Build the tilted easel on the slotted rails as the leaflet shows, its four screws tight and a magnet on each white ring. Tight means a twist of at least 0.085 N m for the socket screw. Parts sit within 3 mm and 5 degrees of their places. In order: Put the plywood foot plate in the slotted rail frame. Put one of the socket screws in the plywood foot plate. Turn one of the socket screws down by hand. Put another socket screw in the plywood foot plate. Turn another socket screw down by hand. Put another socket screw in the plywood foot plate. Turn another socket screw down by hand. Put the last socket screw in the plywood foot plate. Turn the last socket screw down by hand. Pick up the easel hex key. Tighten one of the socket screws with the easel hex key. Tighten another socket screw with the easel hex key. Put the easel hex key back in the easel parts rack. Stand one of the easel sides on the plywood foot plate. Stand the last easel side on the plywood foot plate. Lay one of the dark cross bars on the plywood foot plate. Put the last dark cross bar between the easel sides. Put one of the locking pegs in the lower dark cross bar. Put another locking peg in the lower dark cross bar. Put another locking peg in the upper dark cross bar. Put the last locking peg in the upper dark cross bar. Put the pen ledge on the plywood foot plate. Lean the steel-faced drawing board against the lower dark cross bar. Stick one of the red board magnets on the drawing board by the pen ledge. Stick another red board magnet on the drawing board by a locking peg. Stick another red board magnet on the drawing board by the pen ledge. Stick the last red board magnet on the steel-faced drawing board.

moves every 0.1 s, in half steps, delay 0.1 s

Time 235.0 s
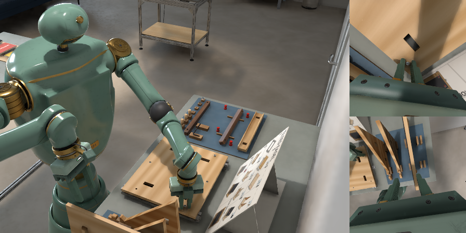C534 R444685425523597488460498408045e364655420 L515751474500600500599500516015e491696543

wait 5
L498498501
hold
hold
hold
L501500502500486500500
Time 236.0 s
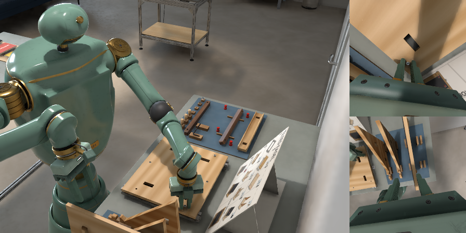C534 R444685425523597488460498408045e364655420 L515751474500600500599500516015e491697543

L501498502500462500500
L498498501500444500500
L498498501500438500500
L498500501500436500500
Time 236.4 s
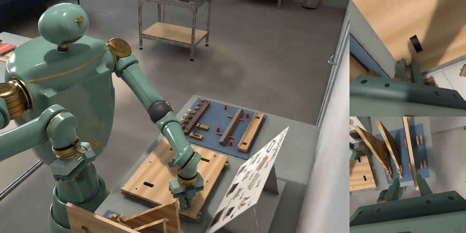C534 R444685425523597488460498408045e364655420 L515751474500600500590500544015e491697543

L500500500500438500500
L500500500500438500500
L498498501500438500500
L498498501502438499500
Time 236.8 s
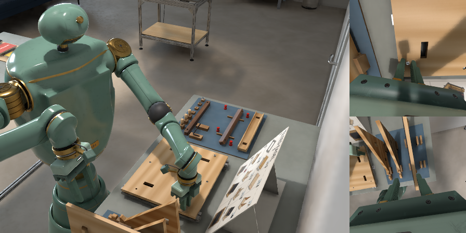C534 R444685425523597488460498408045e364655420 L515751475499600500560501580015e490697543

L498500501502438499500
L498500501500436500500
L498498501500436500500
L500498500499438498500
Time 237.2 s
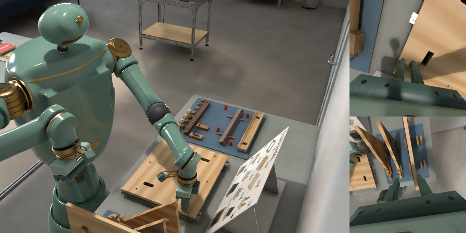C534 R444685425523597488460498408045e364655420 L515751475500600500518500598015e489698542

L500500500500438500500
L498500501500436500500
L498498501502438499500
L498498501500438500500
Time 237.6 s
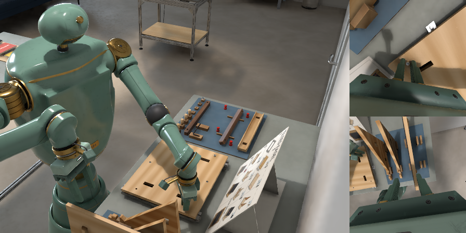C534 R444685425523597488460498408045e364655420 L515751475500600500472500596015e488699542

L500498500500438500500
L501500502500438500500
L501500502500438500500
L498500501500438500500
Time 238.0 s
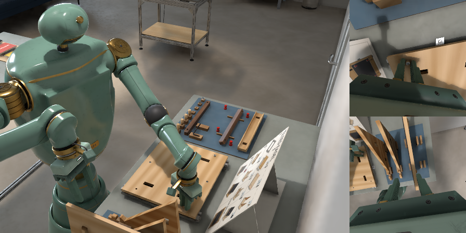C534 R444685425523597488460498408045e364655420 L515751475500600500432500573015e487699541

L498498501502436499500
L498498501500438500500
L500500500500438500500
L500500500500436500500
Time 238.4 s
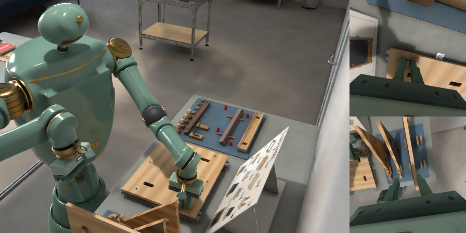C534 R444685425523597488460498408045e364655420 L514751475500600500406500535015e485700540

L498498501500436500500
L498498501500438500500
L500500503502452499500
L498500501500476500500
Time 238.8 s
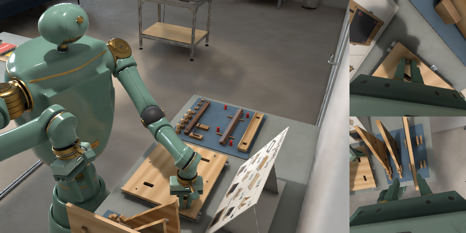C534 R444685425523597488460498408045e364655420 L514751475500600500400500490015e484700540

hold
hold
L501498502
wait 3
L500500500500500500496
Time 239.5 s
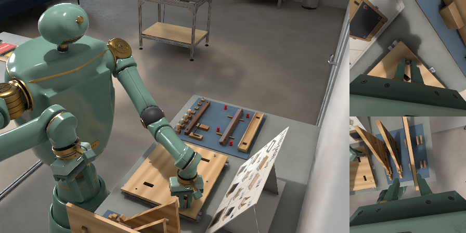C534 R444685425523597488460498408045e364655420 L514751475500600500401500484015e483700539

hold
L500498500500500500497
hold
hold
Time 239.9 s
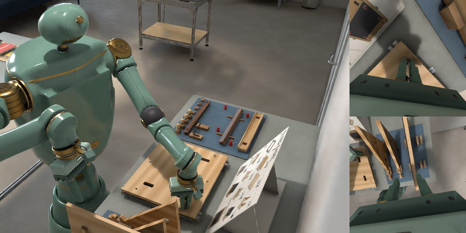C534 R444685425523597488460498408045e364655420 L514751475500600500401500484009e483700539

hold
L498498501500500500497
hold
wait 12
L500498500500518500500
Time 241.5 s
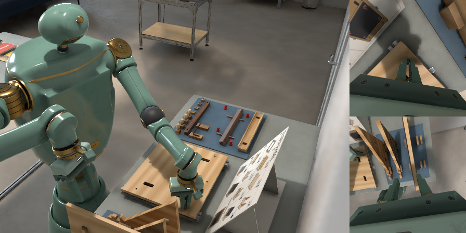C534 R444685425523597488460498408045e364655420 L514751475500600500401500484009e483700539

L500498500500550500500
L500498500500572500500
L500498500500580500500
L500498500499580498500
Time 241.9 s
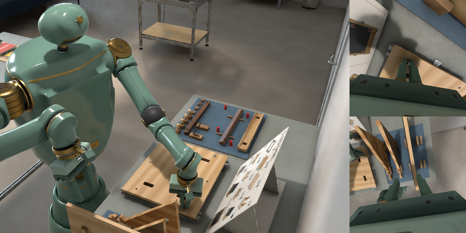C534 R444685425523597488460498408045e364655420 L514751475500600501403500523009e484700540

L500498500499580498500
L500498500500580500500
L500498500500582500500
L500498500500582500500
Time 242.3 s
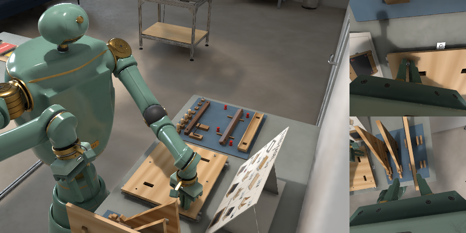C534 R444685425523597488460498408045e364655420 L515751475500600500432500574009e486699541

L500498500500580500500
L500498500500580500500
L500498500500580500500
L498498501500582500500
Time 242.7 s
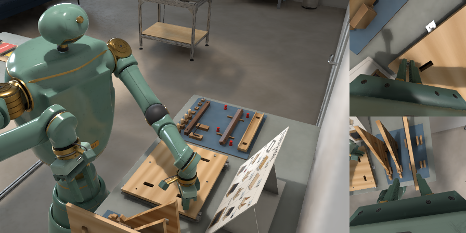C534 R444685425523597488460498408045e364655420 L515751475500600500485500599009e487699541

L498498501498582501500
L498498501498582501500
L498498501500580500500
L498498501500580500500
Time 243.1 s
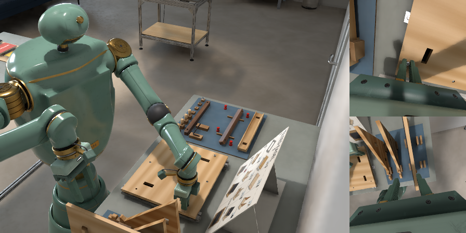C534 R445685425523597488460498408045e364655420 L515751475500600500544500590009e489699543

L500498500500580500500
L500498500500580500500
L500498500500580500500
L500498500500582500500
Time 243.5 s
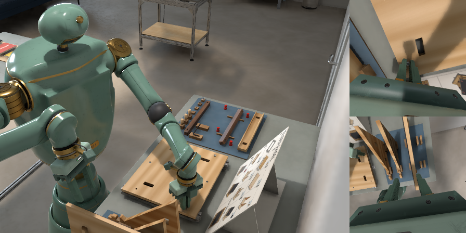C534 R444685425523597488460498408045e364655420 L515751475500600500587500550009e490698543

L500498500500564500500
L500498500500530500500
L500498500498508501500
hold
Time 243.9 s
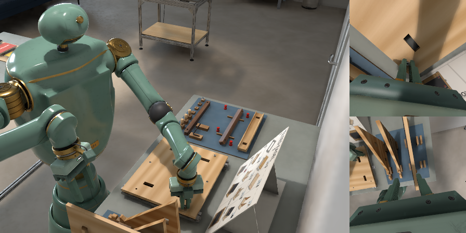C534 R444685425523597488460498408045e364655420 L515751474500600500599500515009e491697543

hold
L500498500500498500507
hold
hold
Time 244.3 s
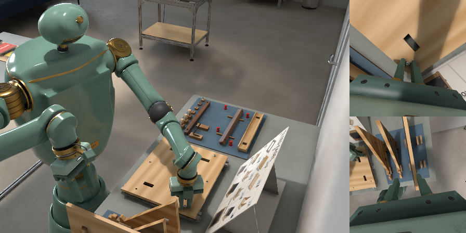C534 R444685425523597488460498408045e364655420 L515751474499600500599501516016e491697543

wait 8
L498498501500500500496
hold
L500500500500500500497
L501500502
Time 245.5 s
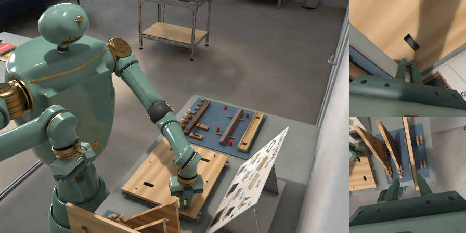C534 R444685425523597488460498408045e364655420 L515751474499600500599501516009e491697543

L500500500500500500497
hold
hold
hold
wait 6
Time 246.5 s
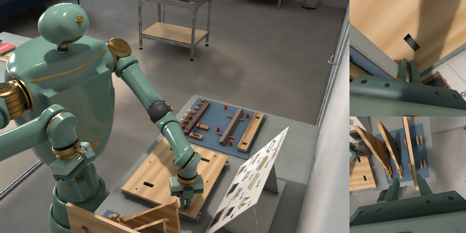C534 R444685425523597488460498408045e364655420 L515751474499600500599501516008e491697543

hold
hold
hold
hold
hold
hold
L500500500500500500507
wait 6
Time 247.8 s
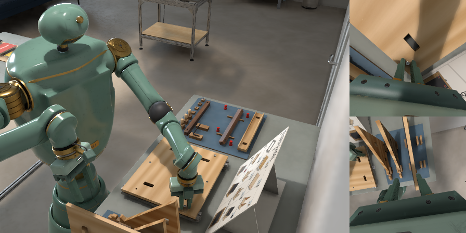C534 R444685425523597488460498408045e364655420 L515751474499600500599501516015e491697543

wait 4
L498498501500486500500
L498498501500462500500
L498498501500444500500
L498500501500438500500
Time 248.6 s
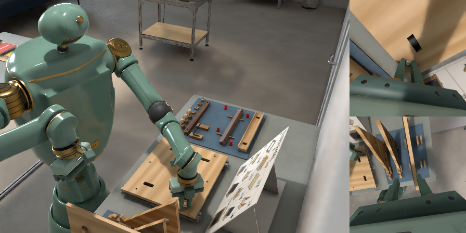C534 R444685425523597488460498408045e364655420 L515751474499600500594501534015e491697543

L500500500500438500500
L500498500500436500500
L498498501500436500500
L498500501500438500500
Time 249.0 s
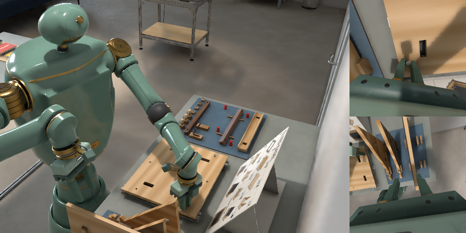C534 R444685425523597488460498408045e364655420 L515751474499600500569501573015e490698543

L500500500500438500500
L501498502500438500500
L501498502500438500500
L498500501500438500500
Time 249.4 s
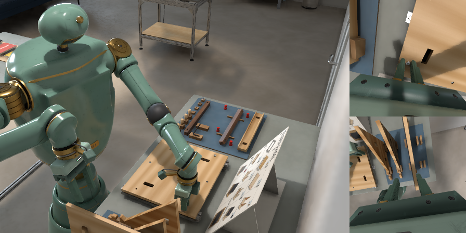C534 R444685425523597488460498408045e364655420 L515751475499600499529501596015e489699543

L498500501500436500500
L498498501500438500500
L500498500500438500500
L500500500500438500500
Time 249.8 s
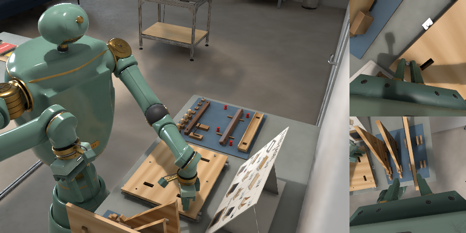C534 R444685425523597488460498408045e364655420 L515751475499600499483501599015e488700542

L500500500500438500500
L498500501500438500500
L500498503500436500500
L498498501500438500500
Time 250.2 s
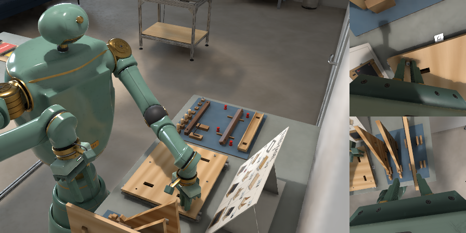C534 R444685425523597488460498408045e364655420 L515751475500600498440501580015e486700542

L500498500500438500500
L500500500500438500500
L500500500498438501500
L498500501498438501500
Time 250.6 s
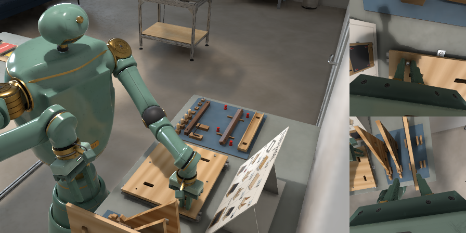C534 R444685425523597488460498408045e364655420 L515751475501600498411501545015e485701541

L498498501501436502500
L498498501501436502500
L500498500500438500500
L501500502500452500500
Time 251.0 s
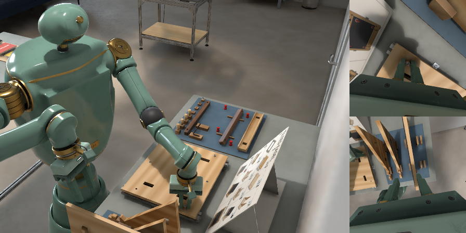C534 R444685425523597488460498408045e364655420 L514751475500600499400500500015e483701540

L501500502500476500500
hold
hold
L497498500
hold
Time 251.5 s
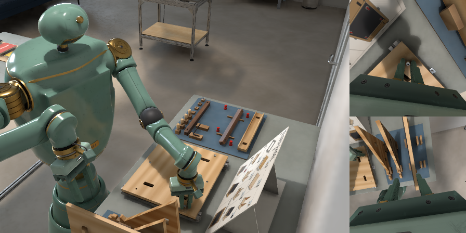C534 R444685425523597488460498408045e364655420 L515751475500600499401500484015e482701539

hold
hold
L498500501500500500496
hold
hold
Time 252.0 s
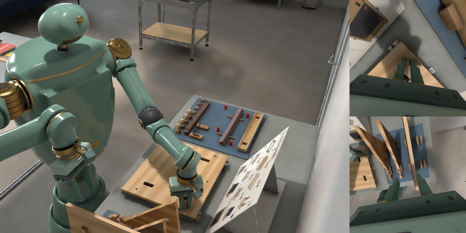C534 R444685425523597488460498408045e364655420 L514751474500600499401500484011e482702539

L501498502500500500497
hold
L500498500500500500497
hold
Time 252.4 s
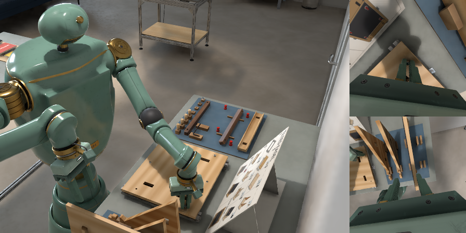C534 R444685425523597488460498408045e364655420 L514751475500600499401500484009e482702539

hold
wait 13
L498498501
hold
hold
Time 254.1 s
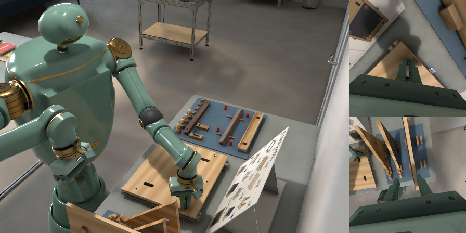C534 R444685425523597488460498408045e364655420 L514751475500600499401500484008e482702539

hold
L498498501500508500500
L500498500500520500500
L500498500500528500500
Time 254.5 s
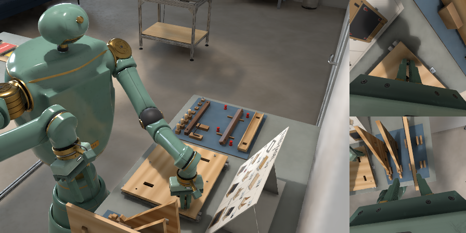C534 R444685425523597488460498408045e364655420 L514751475500600499401500488008e482702539

L500498500500530500500
L500498500500532500500
L500498500499532498500
L500498500499532498500
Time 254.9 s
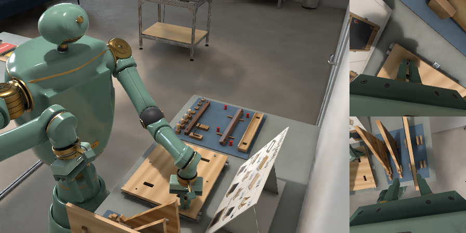C534 R444685425523597488460498408045e364655420 L514751475500600499401500511008e483701540

L500498500500530500500
L498498501500530500500
L498498501500532500500
L498498501500532500500
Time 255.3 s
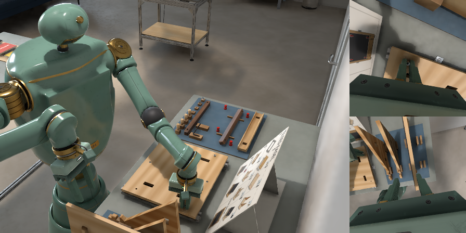C534 R444685425523597488460498408045e364655420 L514751475500600498405500530008e484701540

L500498500500530500500
L500498500499530498500
L500498500499532498500
L500498500500532500500
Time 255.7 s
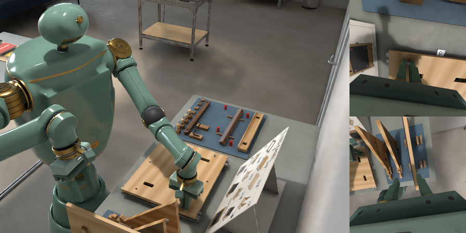C534 R444685425523597488460498408045e364655420 L514751475500600498416501554008e484701541

L501498502500530500500
L501498502500530500500
L501498502500532500500
L500498500500524500500
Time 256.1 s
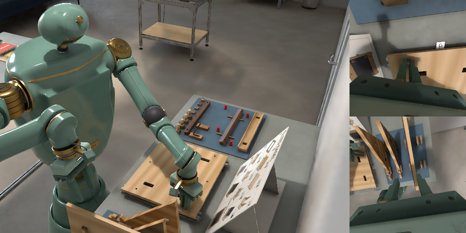C534 R444685425523597488460498408045e364655420 L515751475499600499431501572008e485701541

hold
L500498500499502498500
hold
hold
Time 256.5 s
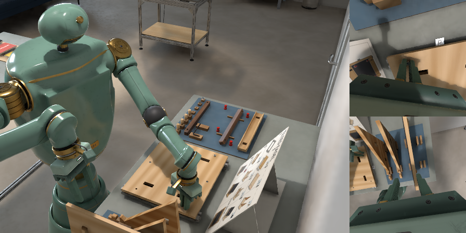C534 R444685425523597488460498408045e364655420 L515751475500600498437501577008e485701541

hold
L501498502500518500500
L500498503500546500500
L500498503500566500500
L498498501500576497500
